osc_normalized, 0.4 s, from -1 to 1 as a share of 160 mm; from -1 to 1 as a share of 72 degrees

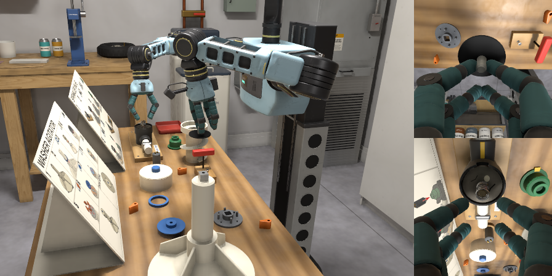R 494 -101 132, 0 21 -98, -100 -1 0, 32, tips 18 -24 131, 19 24 131, -19 23 131, -19 -24 131. L 372 319 230, -21 0 -98, 0 -100 0, 7, tips 19 10 130, 19 -14 131, -19 -7 130, -19 4 130. Base. Camera 636 1230 568, -26 -89 -37, -96 27 2

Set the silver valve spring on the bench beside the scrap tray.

[0.007, -0.006, -0.098, 0.000, 0.000, 0.000, 0.42, 0.000, 0.000, 0.000, 0.000, 0.000, 0.000, 0.000, 0.000, 0.000, 0.000, 0.000, 0.000, 0.000, 0.000, 0.000, 0.000, 0.000, 0.000, 1.00, 0.000, 0.000, 0.000, 0.000, 0.000, 0.000, 0.000, 0.000, 0.000, 0.000, 0.000, 0.000, 0.000, 0.000, 0.000]
